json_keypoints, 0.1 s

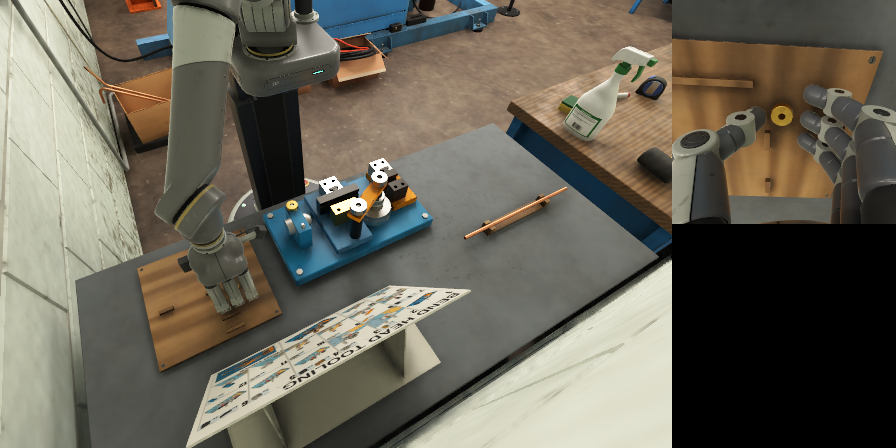R 570 -320 39, 0 0 -100, 100 1 0, 37, tips 0 -32 176, 30 29 178, 0 29 178, -30 29 178. Base. Camera 967 -287 729, -51 29 -81, 47 88 2
{"arm": {"points": [569.8, -320.0, 158.6, 541.5, -320.0, 38.6, 598.7, -319.6, 38.7], "thumb": [0.0, -31.8, 176.3], "index": [30.3, 28.6, 177.7], "middle": [0.0, 28.6, 177.8], "ring": [-30.3, 28.7, 178.0]}, "base": [0.0, 0.0, 0.000]}

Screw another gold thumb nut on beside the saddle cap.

{"arm": {"points": [569.1, -320.6, 153.5, 540.8, -320.7, 33.4, 597.9, -320.3, 33.6], "thumb": [0.0, -31.7, 176.4], "index": [30.3, 28.8, 177.6], "middle": [0.0, 28.8, 177.8], "ring": [-30.3, 28.9, 177.9]}}
